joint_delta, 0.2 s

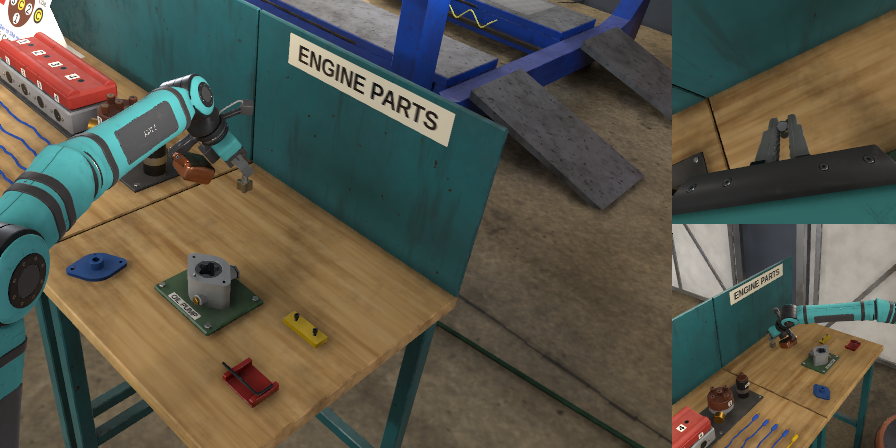R joints -52 13 84 -27 58 -129, 642 592 150, 57 9 -82, 17 -98 1, 12. Camera 267 -564 930, 37 71 -60, 91 -39 11

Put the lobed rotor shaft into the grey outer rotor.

R508425577504497490488
